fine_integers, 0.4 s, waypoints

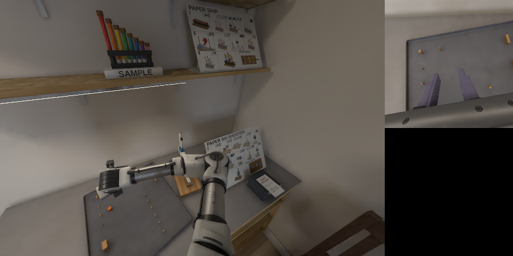R 628 357 136, 42 39 -82, 68 -73 0, 34. Base. Head 0 31. Camera 260 0 692, 85 0 -52, 0 -100 0
62783,35689,13617,-26131,-10253,-8173,3386,0,0,0,-16,5483

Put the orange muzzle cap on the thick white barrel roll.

59462,40756,8332,-25596,-10989,-8044,3386,2,-5,-2,8,5463
